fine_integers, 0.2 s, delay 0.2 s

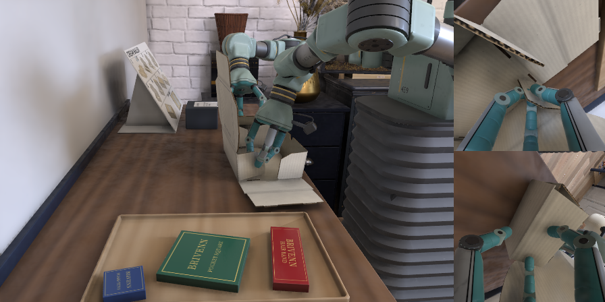R 537 -112 91, -4 59 -80, -4 80 60, 68, tips 0 -42 146, 37 21 147, -36 21 147. L 531 111 43, 35 19 -92, 6 97 22, 0, tips 0 11 146, 0 -5 145, -8 1 146. Base. Camera 681 941 370, -8 -94 -34, -100 9 1
53732,-11162,9109,765,-29596,-9768,6753,0,-4151,14649,3689,2080,14686,-3588,2075,14653,53145,11053,4299,1436,27770,2949,0,0,1055,14559,8,-455,14513,-802,53,14555,0,0,0

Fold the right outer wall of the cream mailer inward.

53698,-9627,7972,789,-30614,-6192,6604,0,-4168,14652,3467,1921,14645,-3634,2127,14689,53147,11080,4141,1443,27785,2945,3132,0,-1391,12953,-2618,1560,11847,2353,1367,11917,0,2,0
